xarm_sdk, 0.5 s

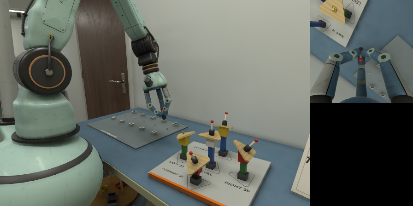R 349 -83 141, 4 -28 -96, -10 95 -28, 2, tips 0 -11 146, 7 4 146, -7 4 147. Base. Camera -153 -591 348, 66 72 -23, 73 -68 -4
arm.set_servo_cartesian([348.7, -83.4, 141.3, -163.6, 0.8, -173.9])
arm.set_gripper_position(13)
arm.move_thumb(0.0, -10.5, 146.4)
arm.move_index(7.1, 4.3, 146.2)
arm.move_middle(-7.2, 4.3, 146.6)
base.move(0.0, 0.0, 0.0)

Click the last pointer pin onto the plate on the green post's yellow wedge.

arm.set_servo_cartesian([315.5, -181.7, 145.8, -160.1, 0.0, -172.7])
arm.set_gripper_position(0)
arm.move_thumb(0.0, -8.0, 145.4)
arm.move_index(-1.0, 1.5, 142.2)
arm.move_middle(0.7, 0.6, 142.4)
